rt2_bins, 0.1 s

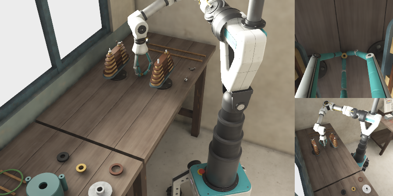R 348 -481 19, 0 0 -100, -31 95 0, 19, tips 0 -14 199, 15 8 199, -14 8 199. Base. Camera 546 1008 1051, -12 -77 -63, -98 17 -3

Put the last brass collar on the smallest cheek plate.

0 128 128 135 128 128 128 249 128 128 129 128 128 128 128 128 128 128 128 128
